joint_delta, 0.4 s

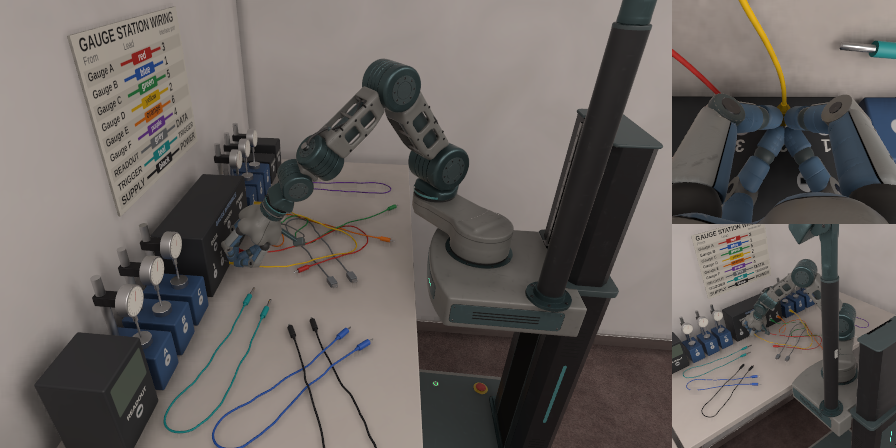R joints 50 -87 29 107 20 12 -20, 640 84 921, 59 2 -81, 55 72 42, 7, tips 0 -15 155, 14 0 155, 0 10 153, -10 0 153. Torso joints 590. Base. Camera 287 956 1566, 11 -85 -52, -99 -13 0

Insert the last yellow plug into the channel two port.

R490525510476486520479493t500506497i489500494m500494496r506500496 B500500500
